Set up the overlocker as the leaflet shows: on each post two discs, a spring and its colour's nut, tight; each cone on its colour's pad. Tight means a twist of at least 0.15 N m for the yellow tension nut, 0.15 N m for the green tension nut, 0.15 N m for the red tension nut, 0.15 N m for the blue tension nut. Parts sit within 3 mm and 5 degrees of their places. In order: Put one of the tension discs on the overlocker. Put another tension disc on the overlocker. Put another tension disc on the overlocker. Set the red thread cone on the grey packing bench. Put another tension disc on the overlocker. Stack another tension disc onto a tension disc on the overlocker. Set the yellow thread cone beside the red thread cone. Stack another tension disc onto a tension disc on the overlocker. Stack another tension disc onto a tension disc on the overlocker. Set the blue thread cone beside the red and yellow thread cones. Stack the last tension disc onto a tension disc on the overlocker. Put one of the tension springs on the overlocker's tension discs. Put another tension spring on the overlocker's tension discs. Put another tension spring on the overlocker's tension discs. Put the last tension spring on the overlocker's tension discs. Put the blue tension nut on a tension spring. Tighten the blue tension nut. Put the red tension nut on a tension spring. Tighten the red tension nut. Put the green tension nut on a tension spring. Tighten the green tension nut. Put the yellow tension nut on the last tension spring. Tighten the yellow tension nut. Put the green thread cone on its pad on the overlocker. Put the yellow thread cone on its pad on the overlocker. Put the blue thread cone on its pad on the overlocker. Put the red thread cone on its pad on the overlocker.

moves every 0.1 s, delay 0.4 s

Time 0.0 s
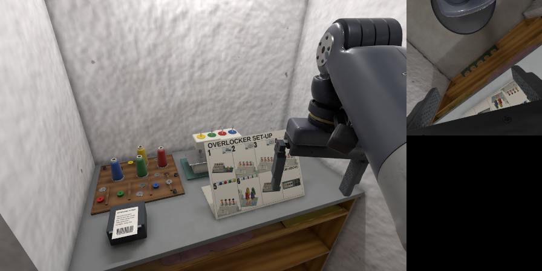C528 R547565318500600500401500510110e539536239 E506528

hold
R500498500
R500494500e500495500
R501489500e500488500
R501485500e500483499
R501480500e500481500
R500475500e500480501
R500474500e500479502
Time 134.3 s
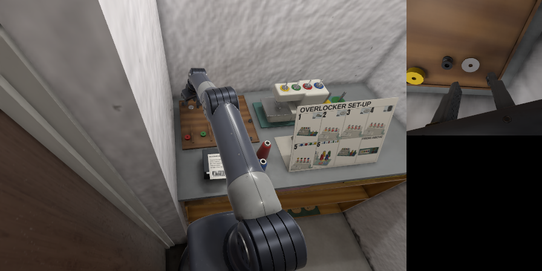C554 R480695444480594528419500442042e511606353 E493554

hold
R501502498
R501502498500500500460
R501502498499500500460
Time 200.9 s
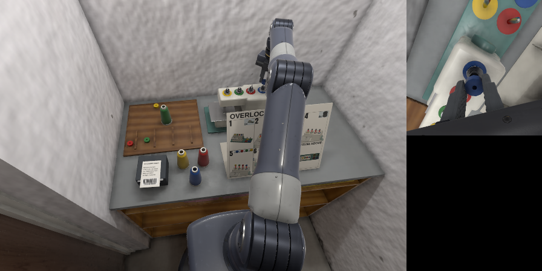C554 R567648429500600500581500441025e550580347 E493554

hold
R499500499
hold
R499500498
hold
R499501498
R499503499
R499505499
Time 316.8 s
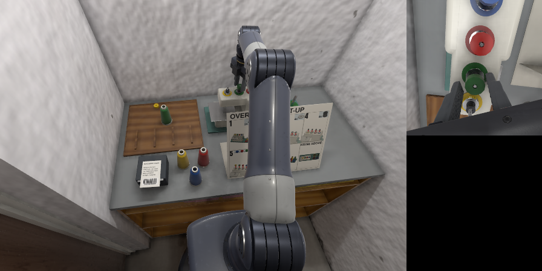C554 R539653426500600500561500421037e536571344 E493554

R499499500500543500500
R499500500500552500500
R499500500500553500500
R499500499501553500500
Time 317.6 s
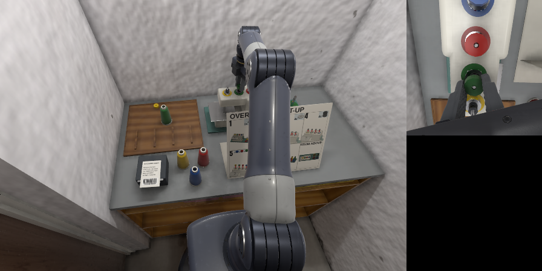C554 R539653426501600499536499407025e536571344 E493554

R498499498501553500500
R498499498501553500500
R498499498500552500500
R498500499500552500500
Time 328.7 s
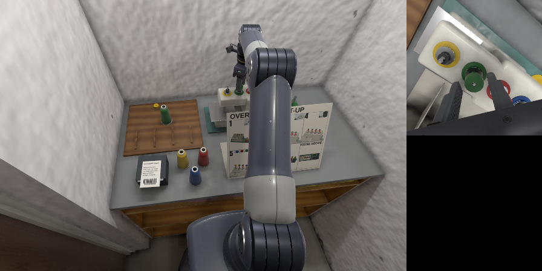C554 R539650426500600500549500587040e536570344 E493554

hold
hold
B500504500
B500515500
B500529500
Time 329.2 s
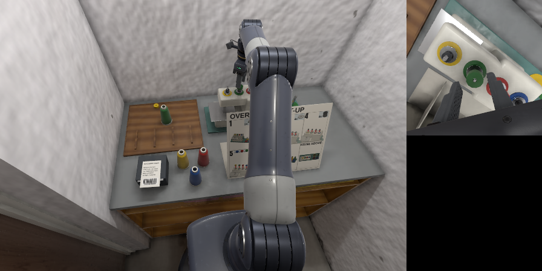C554 R539647426500600500549500587040e536570343 E493554

B501542500
B501551500
B501557499
B500558499
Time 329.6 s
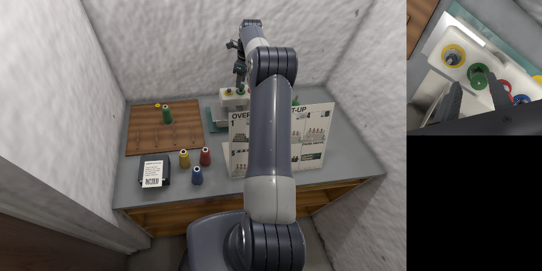C554 R538647426499600500549501587040e537570343 E493554

B500556499
B500550500
B501542500
B501530500
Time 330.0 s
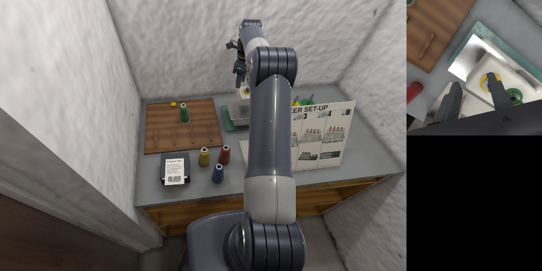C554 R539647426499600500549500587040e539570344 E493554

B500515500
hold
hold
hold
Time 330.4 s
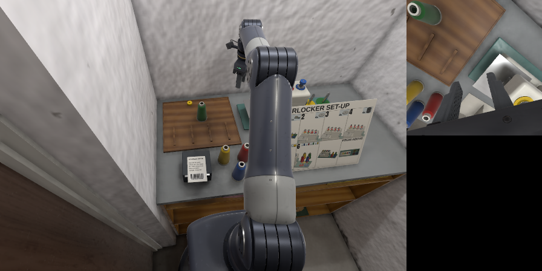C554 R539647426500600500549500587040e537569343 E493554

hold
R493498502501498500500
R486498505501495500500
R481502507502489500500
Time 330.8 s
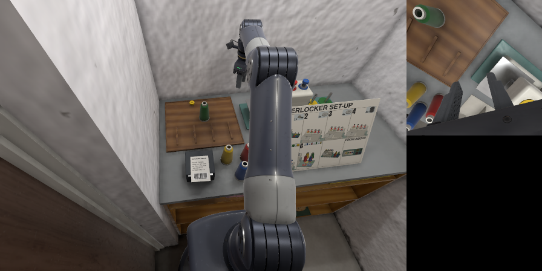C554 R539647426500600500549500587040e536570343 E493554

R480506508503484500500
R481507508504483499500
R482508507504483499500
R482509506504482499500
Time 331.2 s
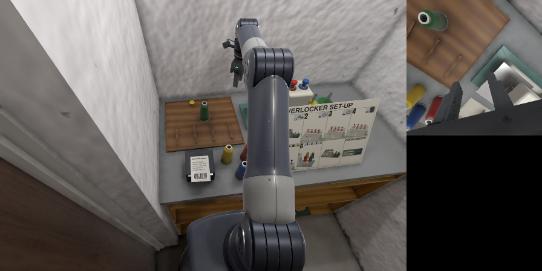C554 R535647427500600501544499590040e535570344 E493554

R482509506504482499500
R483510506504482499500
R484510506504483499500
R483511506504483498500
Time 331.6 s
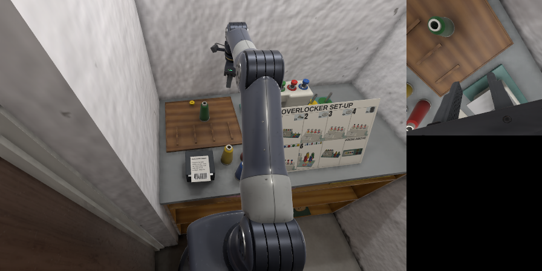C554 R526651431500600506519494598040e531572345 E493554

R484511506504483498500
R485511506504483498500
R485510506504482497500
R485510507504482497500
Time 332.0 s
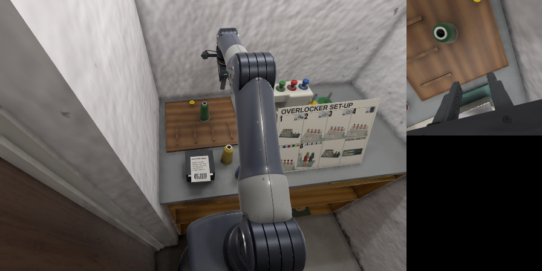C554 R518655434499599512491488599040e527574346 E493554

R484511507504483497500
R484511506504483497500
R485510505504483496500
R486510505504483496500
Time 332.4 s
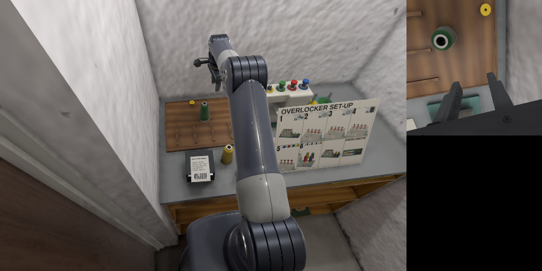C554 R511661437500598517465484592040e523577346 E493554

R486510505503483496500
R486511506503484496500
R485513506504484496500
R485512506504483495500
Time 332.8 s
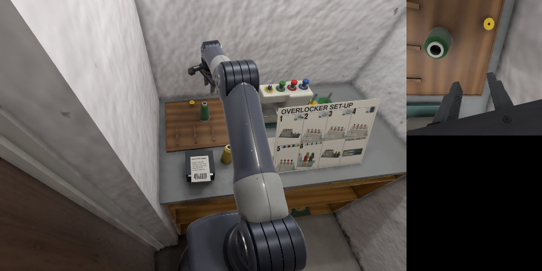C554 R504666440500597523441481578040e519581348 E493554

R487512506504483495500
R487512506504483495500
R487513505504483495500
R487513505504484495500
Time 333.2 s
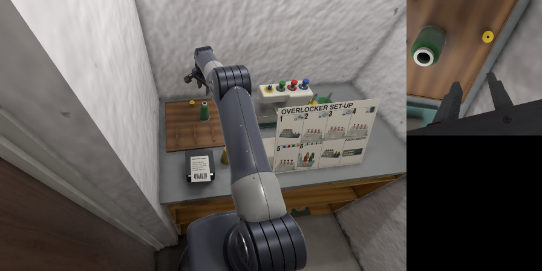C554 R497672443500596528419483557040e515587349 E493554

R487514505504484494500
R486514504504484494500
R487515503503484494500
R488518504504484494500
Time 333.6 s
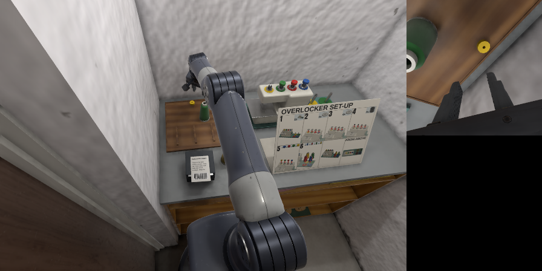C554 R492677446499594533408487536040e512590350 E493554

R489521505504485494500
R493520503502491496500
R496517502501496498500
R499509500
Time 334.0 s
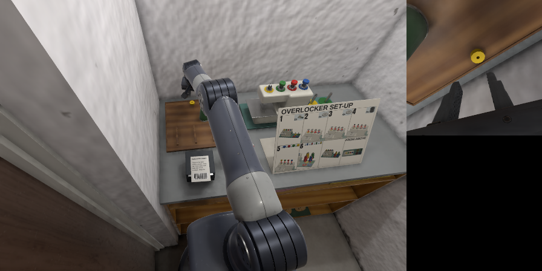C554 R485685448499593538401495512040e509597350 E493554

hold
hold
hold
R501499500
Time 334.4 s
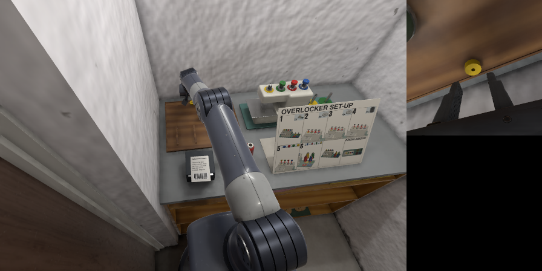C554 R482693449500592540400500499040e506606351 E493554

hold
R501502499
R501507500
R500512500
R500516499
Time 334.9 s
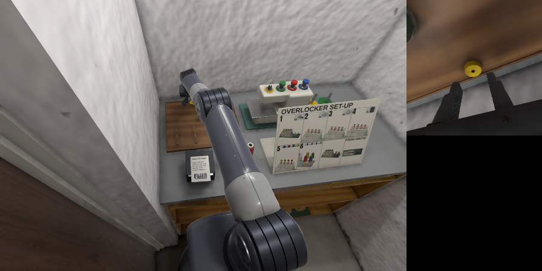C554 R482693449500591541400500500040e506606351 E493554

R500514500
R501511500
R501506500
R501502499
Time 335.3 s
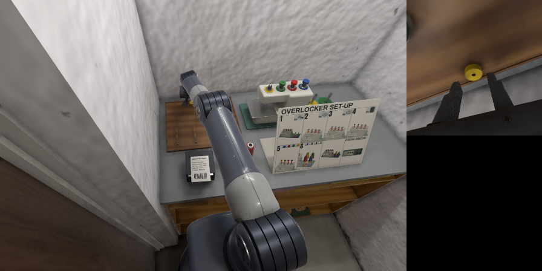C554 R482696450500592540400500500040e506610351 E493554

hold
hold
R501499499500500500460
hold
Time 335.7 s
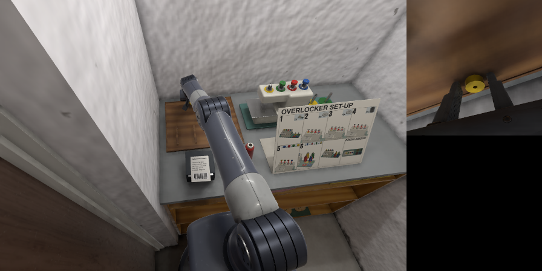C554 R482702450500591540400500500040e506615352 E493554

hold
hold
hold
hold
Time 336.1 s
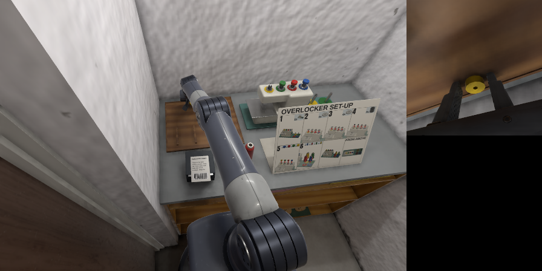C554 R482702450500591540400500500035e506615352 E493554

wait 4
R502499499
hold
hold
hold
R500491500
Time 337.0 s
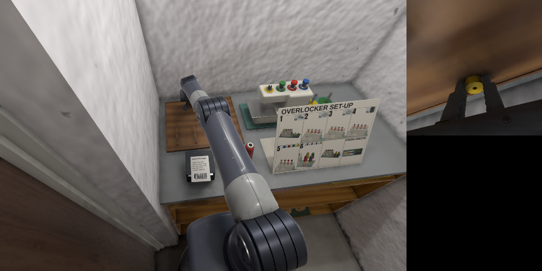C554 R482702450500591540400500500025e506615352 E493554

R502482499
R509471497500498500500
R518464494499496500500
R529462492498492500500
R536465491498488500500
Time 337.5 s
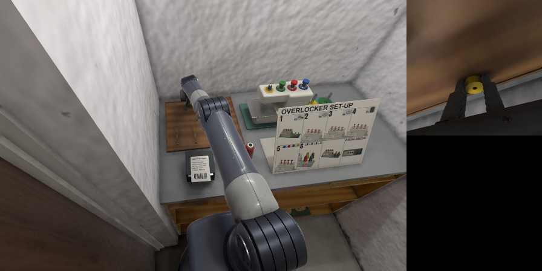C554 R483701450500591540400500500025e506614352 E493554

R541467491498486500500
R541469491498486499500
R542469490498486499500
R542471489499486500500
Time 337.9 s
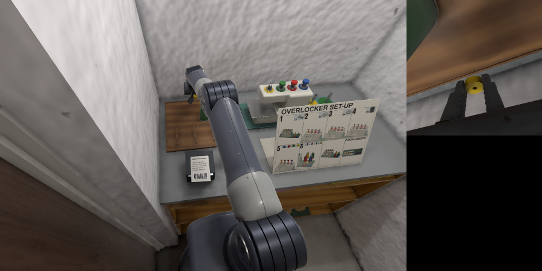C554 R492685448496592539400500490025e514591350 E493554

R543471490499486500500
R543471491499486500500
R543472490499487500500
R545472488500486500500
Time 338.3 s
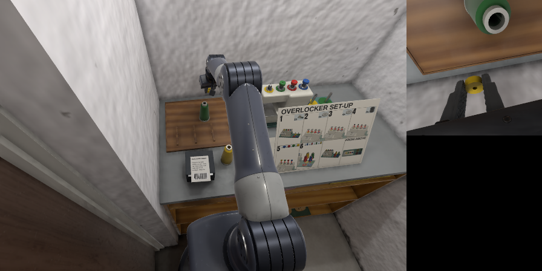C554 R507673444490593536404500472025e523581348 E493554

R546474489500486501500
R546477490500486501500
R546478490501486501500
R545478490501486501500
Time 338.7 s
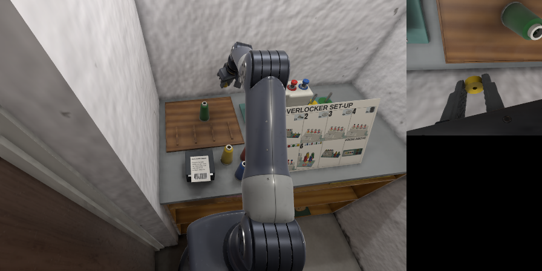C554 R526661441482593532412500453025e535572344 E493554

R547479488501486501500
R548482487501487501500
R546488488502489501500
R541496490501492501500
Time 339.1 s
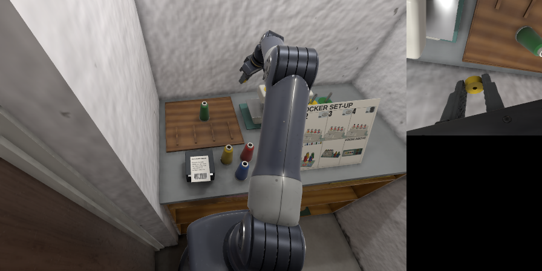C554 R546650436475593528424499435025e547568341 E493554

R527506494501496500500
R512512497500498500500
R502508498
hold
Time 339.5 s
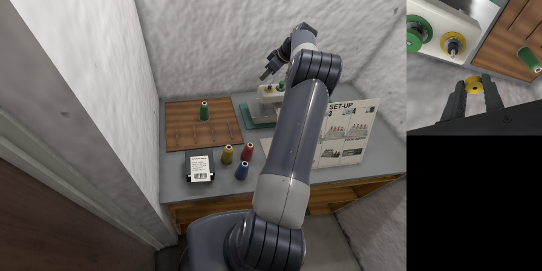C554 R567643432468592524439499421025e559570339 E493554

hold
R500499499
hold
hold
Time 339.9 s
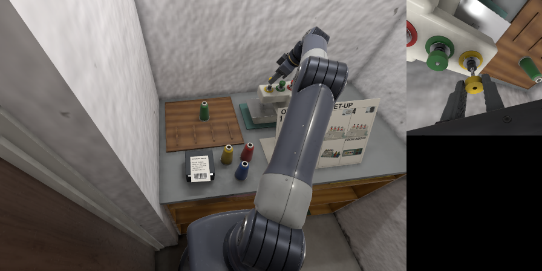C554 R574646430466591523442499418025e563574340 E493554

hold
R499499499
hold
hold
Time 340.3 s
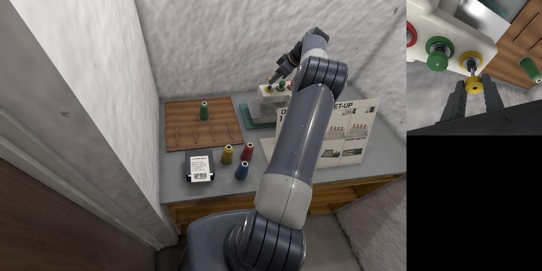C554 R574646430466591523442499418025e563574340 E493554

hold
R500500498
R500502499
R500503499
R499503499501500500500
R500502499
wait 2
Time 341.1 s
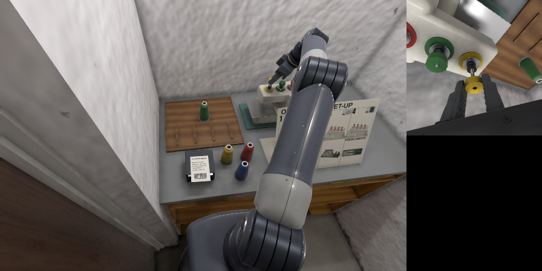C554 R574647430466591523442499419025e563574340 E493554

R500500499
R500500500
hold
R499499499
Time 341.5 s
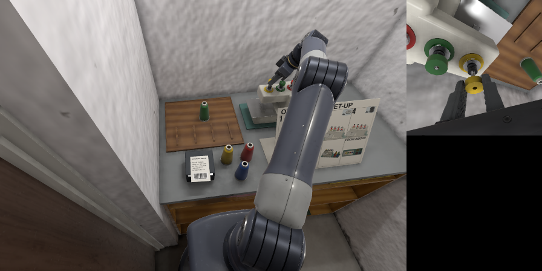C554 R574648431466591524442500418025e563575340 E493554

hold
R499499499
hold
R500500498
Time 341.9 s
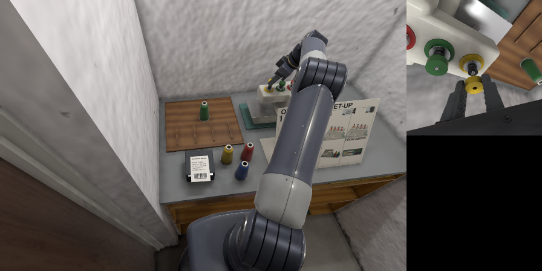C554 R574649431466591523442499418025e564575341 E493554

hold
R500501499
R500503500
R500504500
R500504499
R499504499
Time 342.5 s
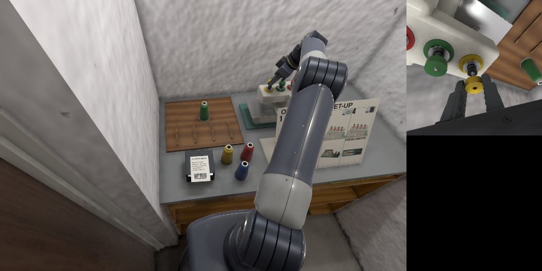C554 R574649430466591524442500418025e563575340 E493554

R499504499
R499503500
hold
hold
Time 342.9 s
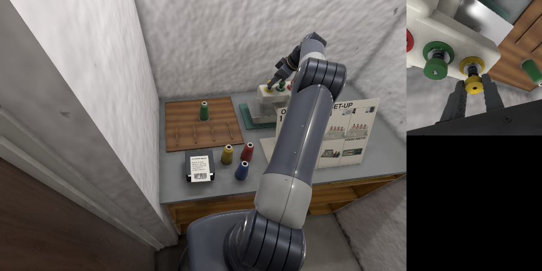C554 R574651431466591523442500418025e564576341 E493554

R499504499500508500500
R499504499500516500500
R499504499499518499500
R499504499499518500500
R499504499500518500500
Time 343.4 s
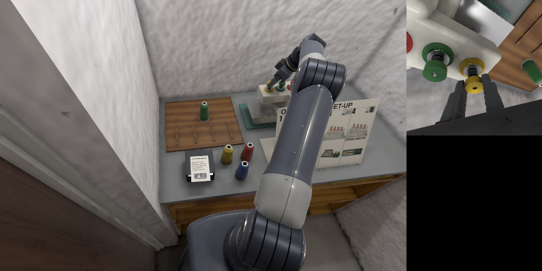C554 R574651431466591524442500419025e564576341 E493554

R499504499500518500500
R499504499499518500500
R500504499499519500500
R500503499500519500500
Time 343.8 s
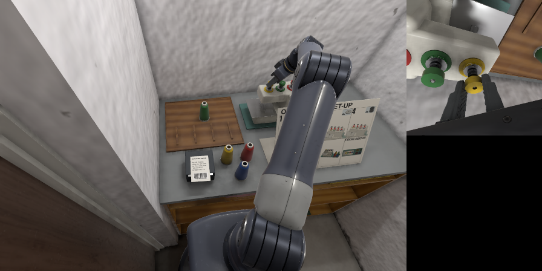C554 R574651431474591532423500436025e561569338 E493554

R500503499500517500500
R500503499499510500500
R499503499500504500500
R500503499500501500500
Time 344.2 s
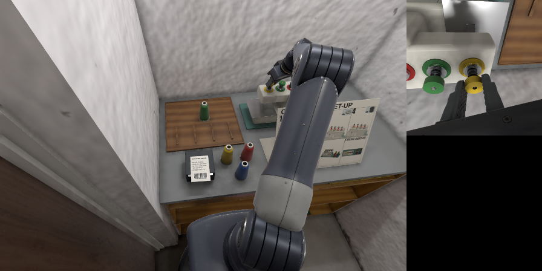C554 R575651431483591538409500459025e558564336 E493554

hold
R500499499500500500500
hold
hold
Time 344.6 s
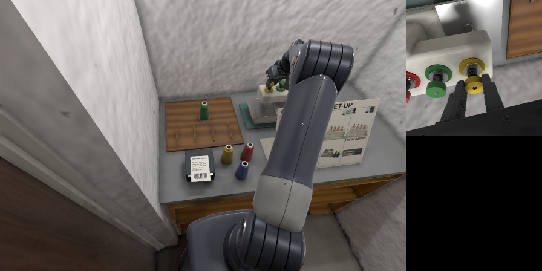C554 R575651431490591540403500475025e556562335 E493554

hold
R500499499500500500515
R500499499500500500512
hold
hold
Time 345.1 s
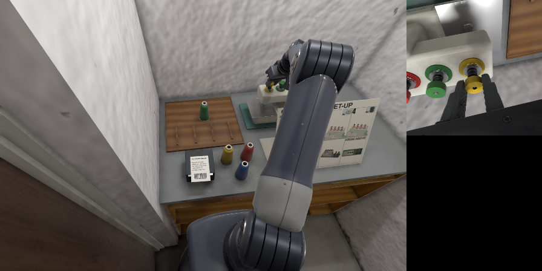C554 R574651431490591540403500475025e556562334 E493554

hold
R500501499495500499500
R499503500490500498500
R499502500487500497500
R500500499486500496500
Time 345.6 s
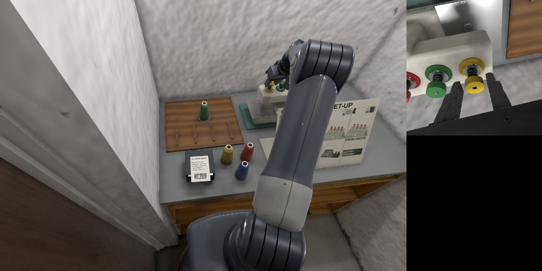C554 R574651431490591540403500475037e556562334 E493554

R500499498486500496500
R500499498486500496500
R500499498487500497500
R500499499488499497500
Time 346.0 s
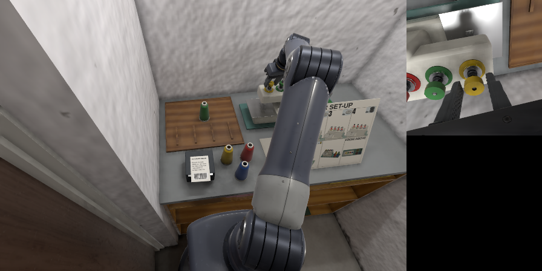C554 R574652431493596525403500475037e556567338 E493554

R500498499492483497500
R499499499497462499500
R500499498500450500500
R500500498500448500500
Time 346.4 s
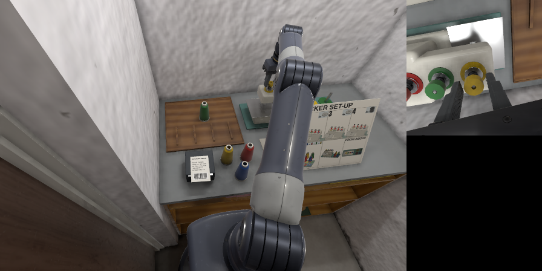C554 R575652430498600505403500475037e555579345 E493554

R500499499500449500500
R499499499500449500500
R499500499500448500500
R500499499501448500500
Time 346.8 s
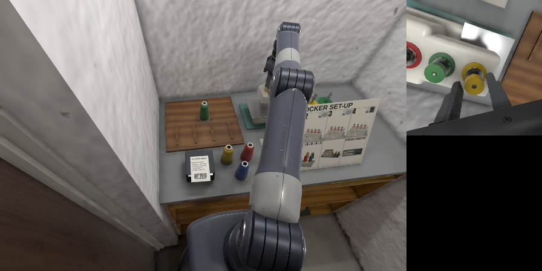C554 R575652430500600500432500426037e554587348 E493554

R500499499501449500500
R500499499500449500500
R500499499500449500500
R500499499500451500477
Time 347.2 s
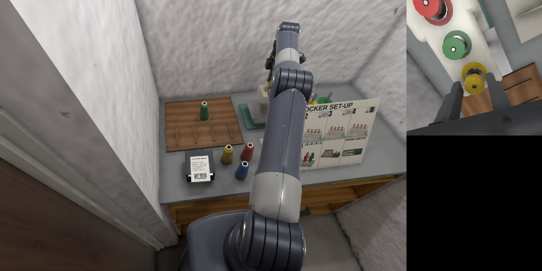C554 R574652430500600499504499400037e554587349 E493554

R500499499500469500500
R499500499500491500500
R499499499501518500500
R499500499500541500500
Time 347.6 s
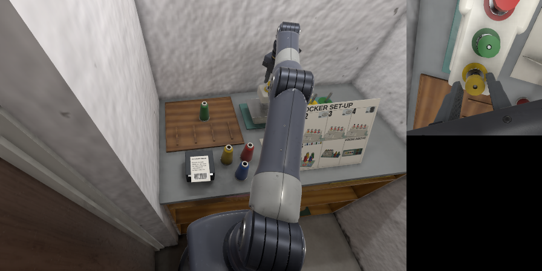C554 R574652430500600500573500431037e554587349 E493554

R499500499500551500500
R499499499501553500500
R499499499500554500500
R499500500500554500500
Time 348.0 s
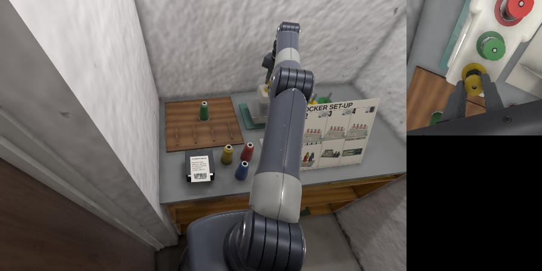C554 R574652430500600500572500430025e554586348 E493554

R499500500501554500500
R499500500501554500500
R499500500500554500500
R499500500500554500500
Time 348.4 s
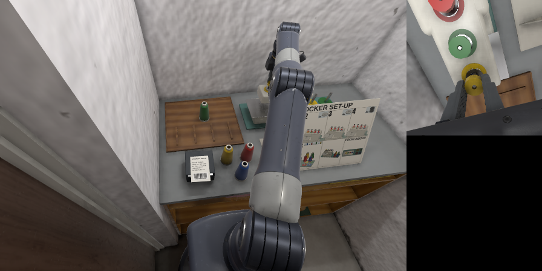C554 R575652430500600499500499400025e554587349 E493554

R499500500500554500500
R499500500500554500500
R499500500500553500500
R499500500500553500500
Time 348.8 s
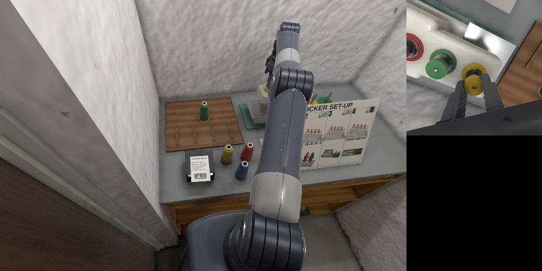C554 R575652430500600500428500431025e554587349 E493554

R499500500500554499500
R499500500500553499500
R500500500500553500500
R500500500500553500500
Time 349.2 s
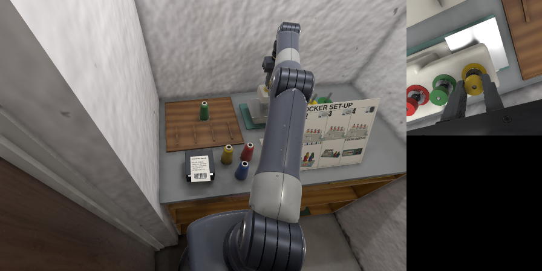C554 R574652430499600500401500515025e554587349 E493554

R500500500500553499500
R500500500500554500500
R500500500500553500500
R500500500500554499500
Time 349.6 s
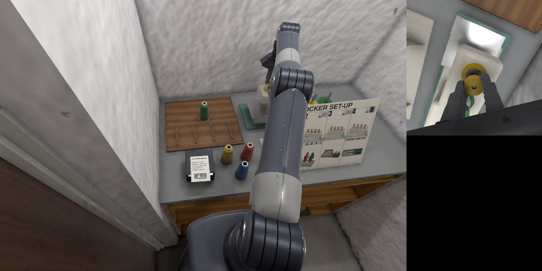C554 R574652430500600500434500575025e554587349 E493554

R500500500500554500500
R500500500500553500500
R500500499500553500500
R500500499500554500500
